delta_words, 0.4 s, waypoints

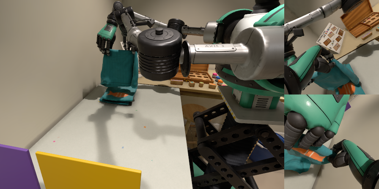R -175 174 802, -16 97 19, -27 14 -95, 3, tips 17 41 123, 23 60 125, 4 58 125, -13 53 122, -28 55 109. L -36 161 780, 3 97 24, -10 24 -97, 1, tips 16 -42 122, 22 -59 126, 5 -58 126, -13 -52 122, -28 -53 109. Base. Camera 438, 2 47 88, 100 -5 0

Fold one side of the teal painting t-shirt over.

R right 21 up 10 near 84 tipnear 5 close 3t502529484i497480492m501492497r500500500l500500500 L right 21 up 14 near 82 tipnear 7 tipleft 1 close 1t504471484i497521491m500512494r500501499l500500500
